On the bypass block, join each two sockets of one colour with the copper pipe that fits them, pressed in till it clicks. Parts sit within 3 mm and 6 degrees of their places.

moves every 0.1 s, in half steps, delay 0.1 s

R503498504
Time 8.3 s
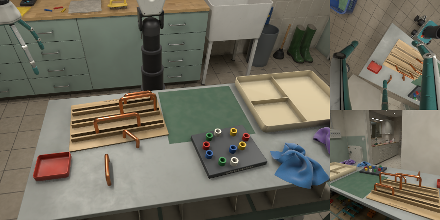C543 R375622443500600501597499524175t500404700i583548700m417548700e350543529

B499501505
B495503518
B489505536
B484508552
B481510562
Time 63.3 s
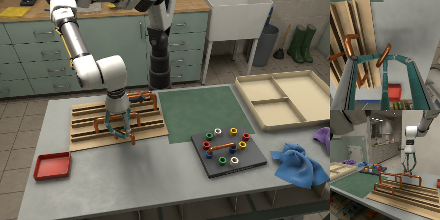C543 R465677406501600499461500408008t500481700i505504699m495504699e415572475

R637474514502534498500
R645480513502536498500
R651482516500536498500
R654484518499538496500
R654484518499538496500
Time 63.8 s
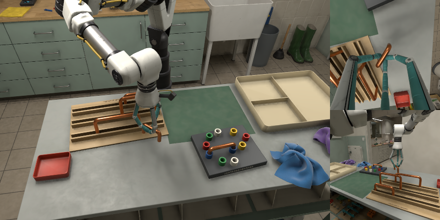C543 R490673408502600500442501418008t500481700i505504699m495504699e423577467

R651484516499538496500
R651484514502538498500
R653484514500538498500
R653482514502538498500
R651484516500538498500e628612463
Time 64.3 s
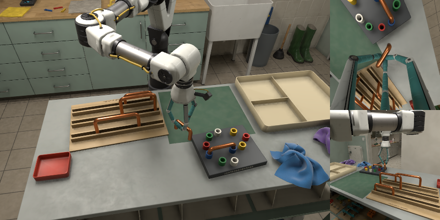C543 R523671411504600500422503437008t500481700i505504699m495504699e443602454

R649484515499538496500e635590470
R647486515500538498500e640566477
R647488517500536498500e641554485
R650492519500536498500
R650504523500534498500
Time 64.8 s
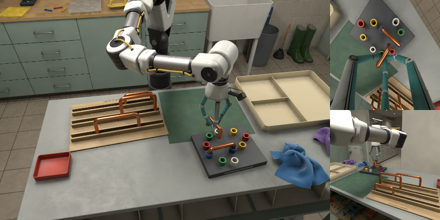C543 R549669412505600500410504457008t500481700i505504699m495504699e464615450

R642518524500532498500
R615534519500522498500
R580546514
R543536508498506498500
hold
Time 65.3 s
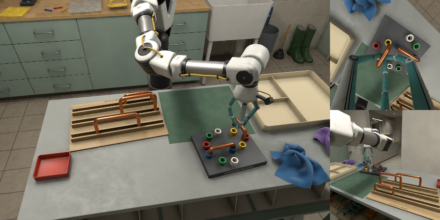C543 R574675415505600500404505472008t500481700i505504699m495504699e489621451

R504506503
hold
hold
hold
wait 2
R497496504
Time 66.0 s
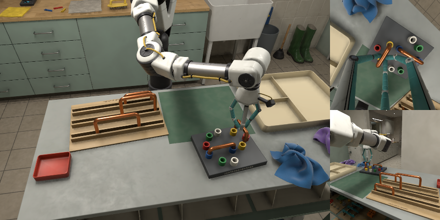C543 R575677415506600499404505473008t500481700i505504699m495504699e490622451

hold
hold
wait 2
R494506503
R492514501
R490520499
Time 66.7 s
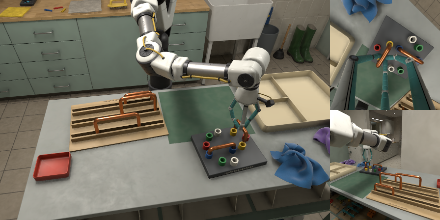C543 R574677415506600499404505473008t500481700i505504699m495504699e489622451

R494518499500500498500
R496514501
R496510501
R494510503
R496514503
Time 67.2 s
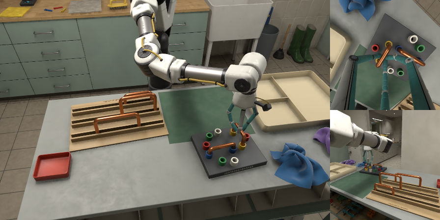C543 R573681415507600499404506473008t500481700i505504699m495504699e487623451

R496518503
R498522500
R498522500
R498520502
hold
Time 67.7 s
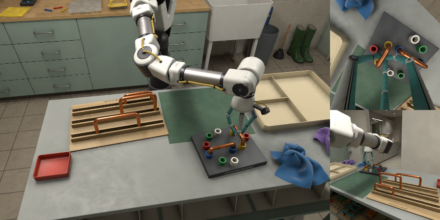C543 R573685414507600499404506473007t500481699i505503699m495503699e487624451

R498506502
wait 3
Rt500505499i495498498m505498498
Rt500500499i503503500m497503500
Rt500495500i512509501m488509501
Rt500494501i514510501m486510501
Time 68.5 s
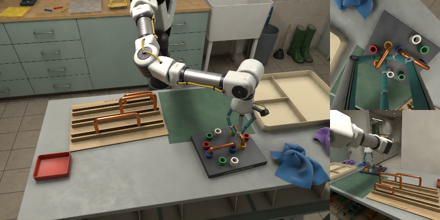C543 R573687414507600499404506473008t500483699i506503698m494503698e487625451

Rt500494501i511507501m489507501
Rt500498500
hold
hold
R503488506500500502500
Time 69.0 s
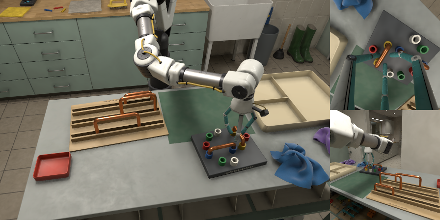C543 R573687414507600499404506473033t500477699i520512700m480512699e486625451

R507472507501500506500
R513458508501502510500t500504500i496497500m504497500
R517450508502502512500
R517456506499502510500t500504500i496497500m504497500
R511470505499500508500t500504500i496498500m504498500
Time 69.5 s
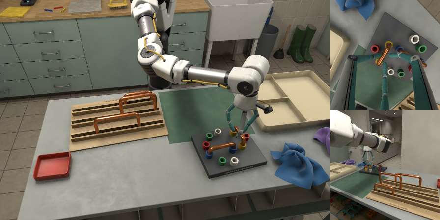C543 R575681415502600500404502474025t500481699i516509699m484509699e493622452

R504486503t500504500i496498500m504498500
Rt500504500i495498500m504498500
R498498502t500504500i496498500m504498500
R498500502t500504500i496497500m504498500
R498504502t500504500i496497500m504498500
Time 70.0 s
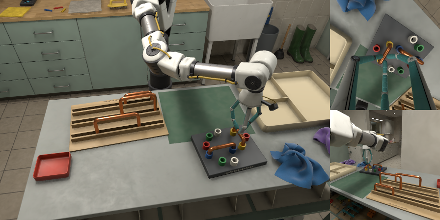C543 R575679415499600500404499474011t500488699i510506700m490506699e495621452

R498512502t500504500i496497500m504498500
R499518504t500504500i495498500m504498500
R499522506t500504500i496498500m504497500
R497520506t500504501m504498500
Rt500505500
